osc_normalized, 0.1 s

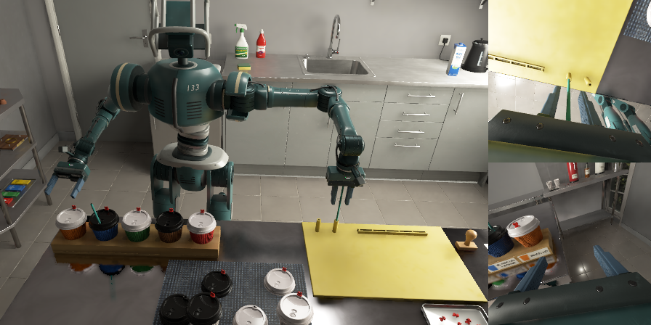R 362 -371 84, 93 0 -37, 0 -100 0, 89. L 299 600 146, 0 0 -100, 15 -99 0, 35. Base. Camera 1350 432 898, -85 -13 -52, -16 99 3

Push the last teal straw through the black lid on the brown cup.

[0.000, 0.000, 0.000, 0.000, 0.000, 0.000, -0.61, 0.001, 0.000, -0.004, 0.000, 0.000, 0.000, 1.00, 0.000, 0.000, 0.000]
